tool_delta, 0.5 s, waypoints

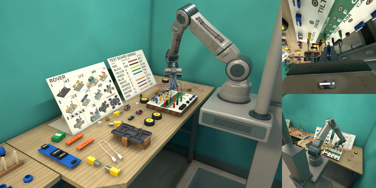R 216 483 1316, -1 73 -68, 100 -2 -3, 11. Base. Camera 609, 1 38 93, 100 -2 0

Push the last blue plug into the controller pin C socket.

R529499534500498499490 B500500500
